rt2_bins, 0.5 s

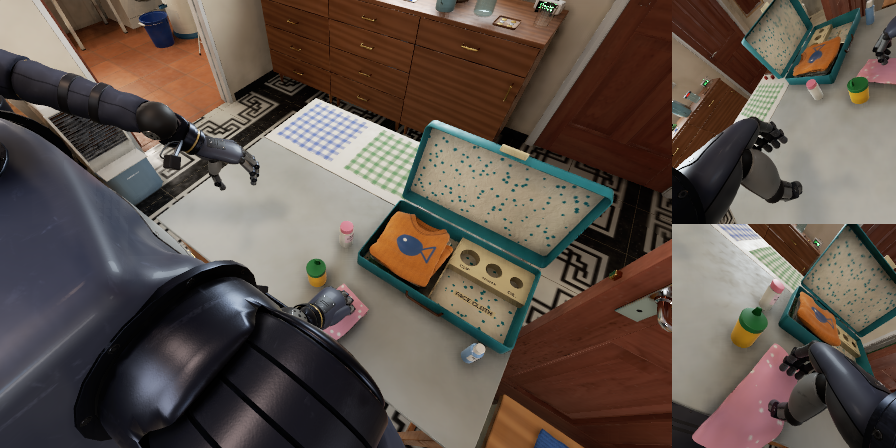R 267 -101 60, 2 0 -100, 100 -9 2, 46, tips 15 16 124, 21 77 125, 4 78 125, -12 78 121, -27 80 109. L 377 251 202, 0 0 -100, -78 62 0, 61, tips 15 -9 125, 21 -85 125, 4 -86 126, -12 -85 122, -27 -88 109. Base. Camera 87 -258 765, 47 33 -82, 57 -82 -1

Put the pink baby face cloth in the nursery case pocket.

0 122 132 118 128 126 98 133 128 128 128 128 128 128 128 128 128 128 128 128 128 128 128 129 131 128 128 128 135 91 128 128 128 128 128 128 128 128 128 128 128 128 128 128 128 128 128 128
